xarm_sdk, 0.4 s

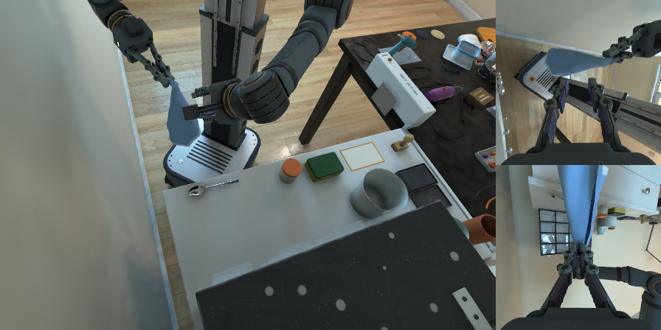R 280 7 980, 32 89 -33, -94 34 0, 3. L 305 120 978, -25 -66 -71, -47 -56 68, 35. Camera 655 334 1450, -48 -10 -87, -42 90 13
right.set_servo_cartesian([279.6, 6.9, 980.0, -179.7, 70.7, -109.6])
right.set_gripper_position(23)
left.set_servo_cartesian([304.8, 120.0, 978.2, 136.1, -9.5, -30.6])
left.set_gripper_position(283)

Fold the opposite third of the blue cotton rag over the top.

right.set_servo_cartesian([279.7, 7.0, 980.0, -179.6, 70.7, -109.6])
right.set_gripper_position(38)
